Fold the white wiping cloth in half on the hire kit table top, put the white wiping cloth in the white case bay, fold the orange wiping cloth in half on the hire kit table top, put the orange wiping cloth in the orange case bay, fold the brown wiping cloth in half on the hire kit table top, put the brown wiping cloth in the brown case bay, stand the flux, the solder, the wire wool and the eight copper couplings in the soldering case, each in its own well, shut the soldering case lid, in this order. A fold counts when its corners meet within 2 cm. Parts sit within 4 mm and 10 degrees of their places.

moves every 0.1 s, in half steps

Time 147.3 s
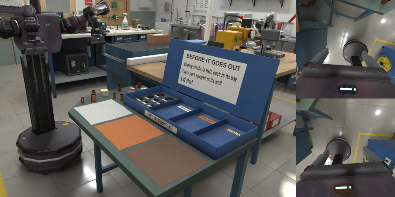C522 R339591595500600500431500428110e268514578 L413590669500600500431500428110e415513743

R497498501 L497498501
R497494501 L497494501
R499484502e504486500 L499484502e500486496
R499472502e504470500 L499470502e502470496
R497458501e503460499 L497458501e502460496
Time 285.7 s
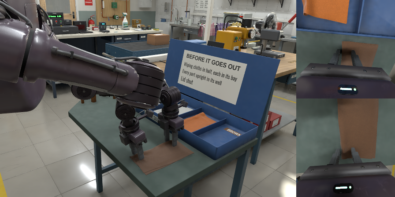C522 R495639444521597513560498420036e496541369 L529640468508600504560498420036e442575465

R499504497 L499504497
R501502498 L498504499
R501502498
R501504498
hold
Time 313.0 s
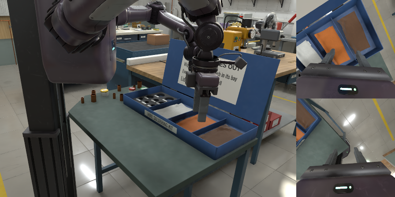C522 R538573400499600500502501400053e503484337 L564600496526597499505498400069e508512556

L469496552503482517500e489474508
L474496536503486512500e493486506
L483494523501488507500e497488501
L488496512500492504500e501494498
Le504498495
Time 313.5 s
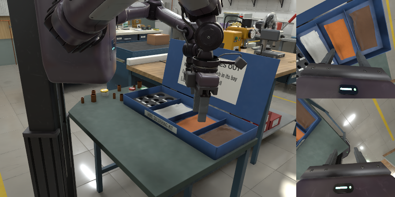C522 R538573400499600500502500400053e503484338 L559600504517598503516500401069e506507559

hold
hold
hold
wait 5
B499501502
B497507511
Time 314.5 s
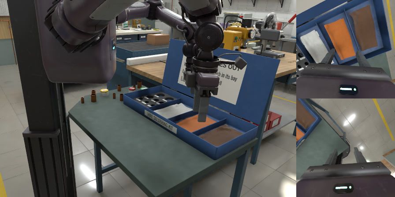C522 R538573400499600501503501400053e503484338 L558600505517598503517500401069e505507559

B494516526
B490524541
B486531552
B483537561
B481541568
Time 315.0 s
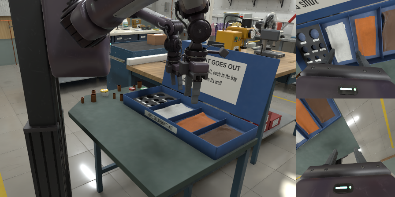C522 R537573436499600500521500402053e513483364 L537600542516598506535500406069e479507582

B480542571
B480541569
R497500496 B482538565
B484533558
B487527547
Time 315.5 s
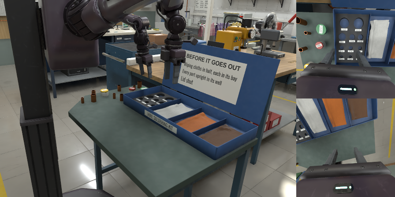C522 R524573480500600500545500411053e519484405 L499600583515598509557499418069e431507608

B491520534
B495512520
hold
hold
hold
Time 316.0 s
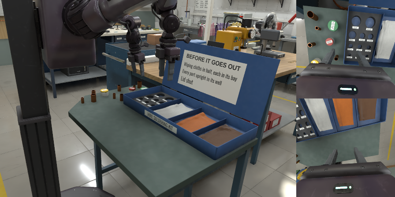C522 R521573487499600500549501413053e519484416 L491600589514598511561500420069e418507613

hold
L492498503500500500500
hold
hold
hold
